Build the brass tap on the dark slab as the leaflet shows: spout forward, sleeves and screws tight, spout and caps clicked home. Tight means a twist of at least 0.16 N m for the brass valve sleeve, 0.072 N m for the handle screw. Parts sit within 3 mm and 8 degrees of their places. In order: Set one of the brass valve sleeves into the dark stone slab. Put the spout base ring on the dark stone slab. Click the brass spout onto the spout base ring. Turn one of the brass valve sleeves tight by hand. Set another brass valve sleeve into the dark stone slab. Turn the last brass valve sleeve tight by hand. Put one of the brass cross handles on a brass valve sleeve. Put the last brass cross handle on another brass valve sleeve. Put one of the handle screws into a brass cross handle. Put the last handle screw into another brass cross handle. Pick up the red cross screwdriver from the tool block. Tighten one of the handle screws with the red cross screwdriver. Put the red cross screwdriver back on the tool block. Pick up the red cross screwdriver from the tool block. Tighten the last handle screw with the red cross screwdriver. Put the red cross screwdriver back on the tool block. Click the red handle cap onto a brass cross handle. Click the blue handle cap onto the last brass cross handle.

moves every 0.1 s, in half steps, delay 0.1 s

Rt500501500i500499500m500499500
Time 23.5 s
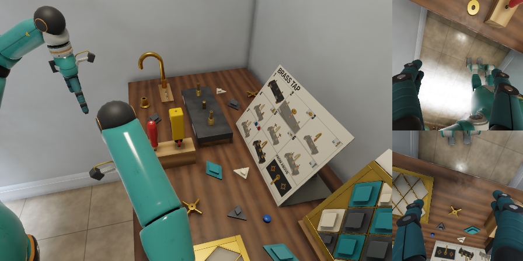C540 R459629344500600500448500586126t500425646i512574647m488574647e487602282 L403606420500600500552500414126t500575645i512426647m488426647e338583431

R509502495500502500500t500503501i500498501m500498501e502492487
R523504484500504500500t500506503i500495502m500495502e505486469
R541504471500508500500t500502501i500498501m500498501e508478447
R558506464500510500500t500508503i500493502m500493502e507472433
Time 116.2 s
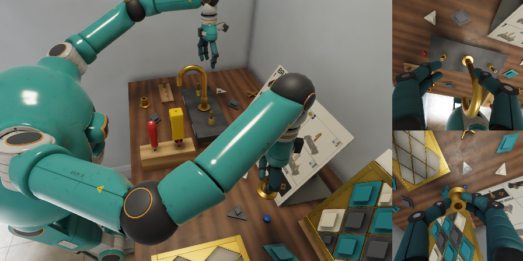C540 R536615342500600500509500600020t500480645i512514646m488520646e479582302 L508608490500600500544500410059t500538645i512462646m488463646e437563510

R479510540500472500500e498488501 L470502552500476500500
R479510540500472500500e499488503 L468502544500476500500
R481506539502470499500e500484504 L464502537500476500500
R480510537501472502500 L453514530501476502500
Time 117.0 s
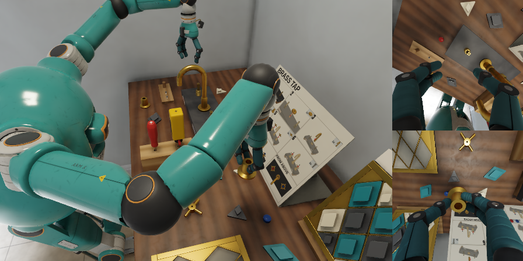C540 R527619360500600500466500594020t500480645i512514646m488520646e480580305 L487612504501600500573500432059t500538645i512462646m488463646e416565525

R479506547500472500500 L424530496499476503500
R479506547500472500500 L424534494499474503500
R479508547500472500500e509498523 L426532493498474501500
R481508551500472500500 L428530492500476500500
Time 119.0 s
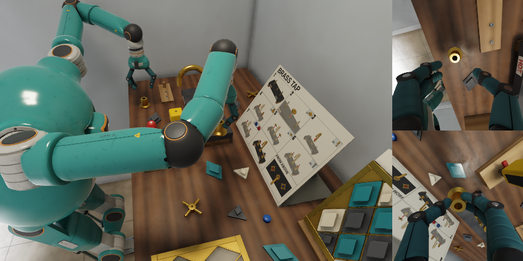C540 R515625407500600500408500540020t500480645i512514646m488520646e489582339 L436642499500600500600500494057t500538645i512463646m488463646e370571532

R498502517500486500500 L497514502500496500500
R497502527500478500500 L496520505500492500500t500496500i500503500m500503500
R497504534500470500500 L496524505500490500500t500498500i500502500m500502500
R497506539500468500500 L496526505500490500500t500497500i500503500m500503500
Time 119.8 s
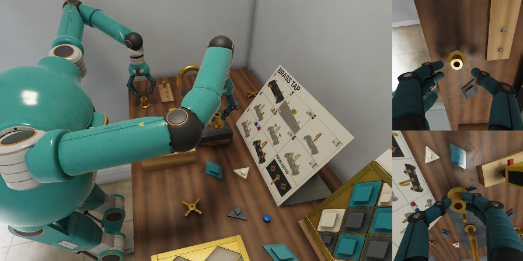C540 R514627421500600500400500499020t500480645i512514646m488520646e488584353 L434652500500600500600500508052t500535646i512466646m488466646e371571532

R496504540499470498500 L497514502500494500500t500500499
R498502532500474500500 L498508501
R499500522500482500500
R498498513
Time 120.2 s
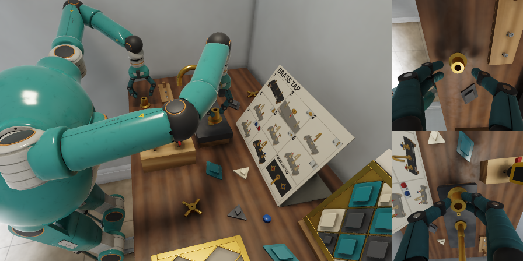C540 R514628428500600500402500479020t500480645i512514646m488520646e486584360 L434654501500600500599500511052t500535645i512466646m488466646e371571532

R499498503502498499500
R500500500
hold
R500500500500498500500
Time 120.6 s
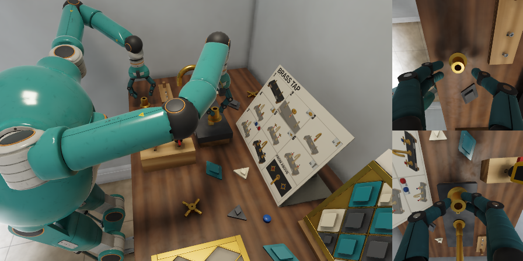C540 R514627429500600500402500478020t500480645i512514646m488520646e486584360 L434654501500600500599500511052t500535645i512466646m488466646e371571532

R500498500500492500500
R501498502500486500500
R500500504500480500500
R500500507500472500500e498494508
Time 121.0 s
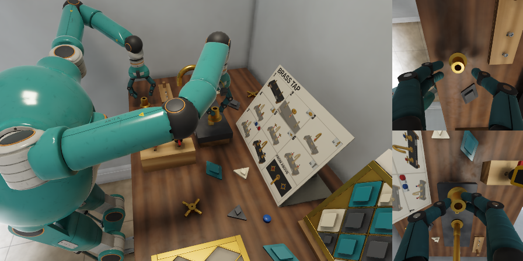C540 R514627429500600500405500469020t500480645i512514646m488520646e486584361 L434654501500600500599500511052t500535645i512466646m488466646e371571532

R499500510500466500500
R498502513500464500500
R497504515500462500500
R498502520500462500500
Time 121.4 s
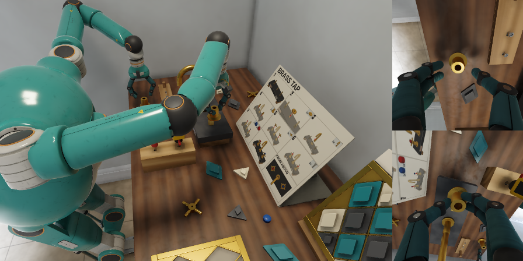C540 R513628432500600500417500444020t500480645i512514646m488520646e486583364 L434654501500600500599500511052t500535645i512466646m488466646e371571532

R497500523500462500500
R497502523500464500500
R495502524500464500500
R497502523500464500500
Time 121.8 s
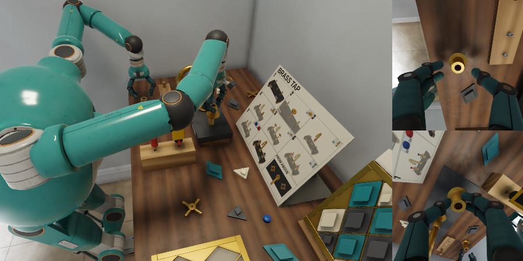C540 R513629437500600500436500423020t500480645i512514646m488520646e484584369 L434654501500600500599500511052t500535645i512466646m488466646e371571532

R495504524500470500500
R494506522500480500500
R495508519500490500500
R497508515
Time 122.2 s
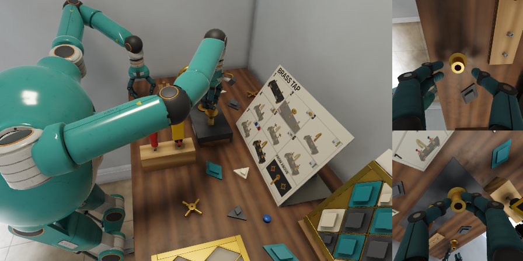C540 R512630442499600500449500414019t500480645i512514646m488520646e481584375 L434654501500600500599500511052t500535645i512466646m488466646e371571532

R499506510
hold
hold
hold
R501500502501500502500
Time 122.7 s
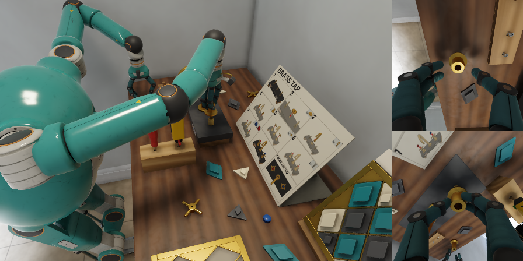C540 R511631443500600500449500414019t500480645i512514646m488520646e481584376 L434654501500600500599500511052t500535645i512466646m488466646e371571532

R504500502
R504502502501500502500
R501502502501500502500
R500506500
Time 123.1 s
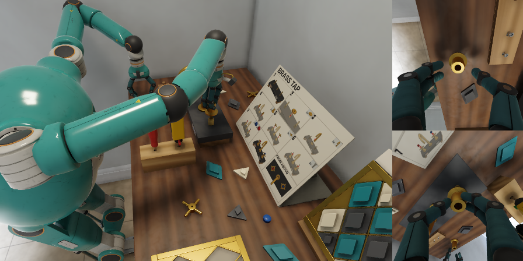C540 R512631443498600501449500414019t500480645i512514646m488520646e480585377 L434654501500600500599500511052t500535645i512466646m488466646e371571532

R500508500
R500510500
R500510500
R500510500
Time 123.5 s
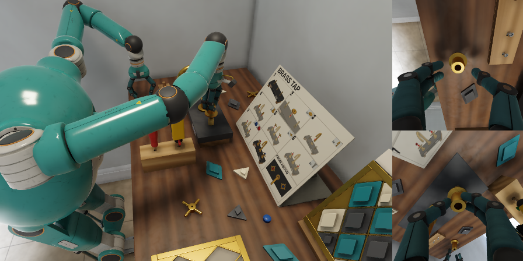C540 R512633443498600501449500414019t500480645i512514646m488520646e481586377 L434654501500600500599500511052t500535645i512466646m488466646e371571532

R501512502
R499512503
R500512500
R500510500
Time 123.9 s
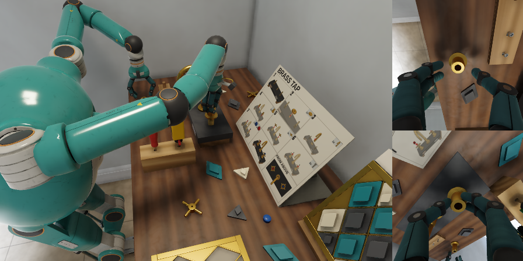C540 R512636444498600501449500414019t500480645i512514646m488520646e481587377 L434654501500600500599500511052t500535645i512466646m488466646e371571532

R500508500
R499504503
hold
hold
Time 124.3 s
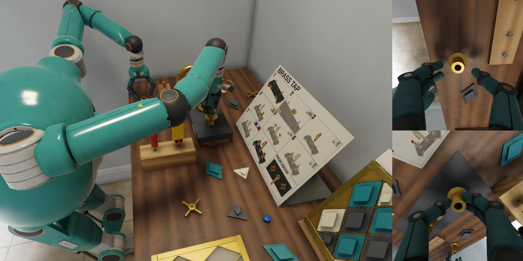C540 R512637444498600501449499414019t500480645i512514646m488520646e481588377 L434654501500600500599500511052t500535645i512466646m488466646e371571532

hold
R498502497
hold
R500504496e502494496
Le498508501
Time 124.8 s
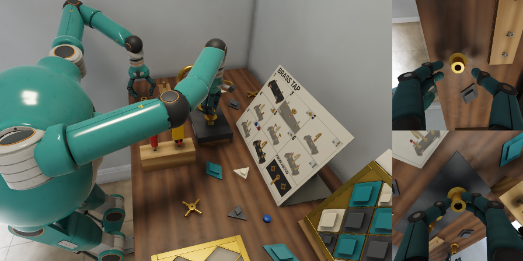C540 R512638443498600501449499414019t500480645i512514646m488520646e481588376 L434654501500600500599500511052t500535645i512466646m488466646e371571532

R502504499
R502508499
R500506500
R498508501 L500500500
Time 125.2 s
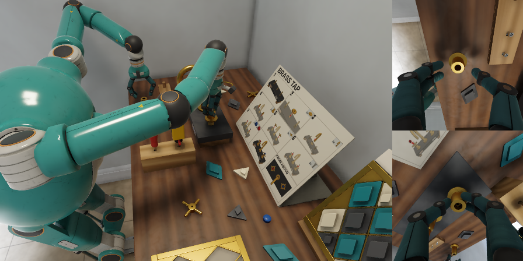C540 R512639443498600501449500414019t500480645i512514646m488520646e482589376 L434654501500600500599500511052t500535645i512466646m488466646e370572532

R498510501
R500512500
R499508498
R499504498
